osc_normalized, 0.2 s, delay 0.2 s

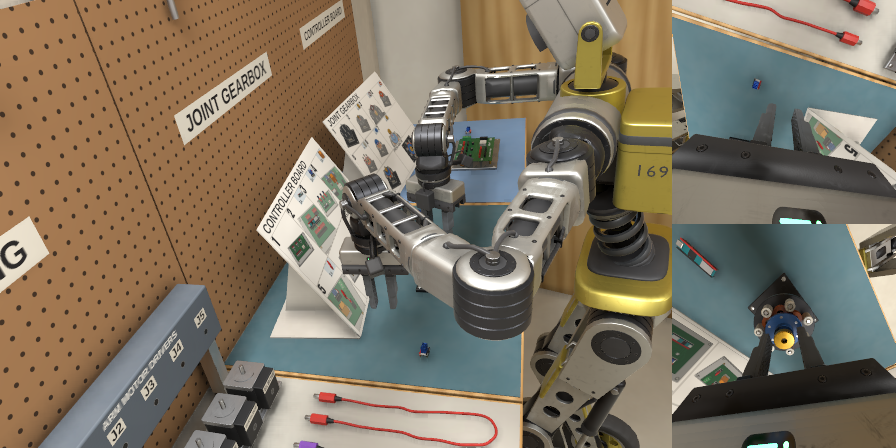R 303 106 117, 0 0 -100, -97 25 0, 36. L 310 360 132, 0 0 -100, 96 26 0, 24. Base. Camera -72 987 728, 50 -70 -50, -86 -49 -18

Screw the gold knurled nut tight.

[0.003, 0.000, 0.000, 0.000, 0.000, 0.623, 0.35, 0.000, 0.000, 0.000, 0.000, 0.000, 0.000, 0.57, 0.000, 0.000, 0.000]
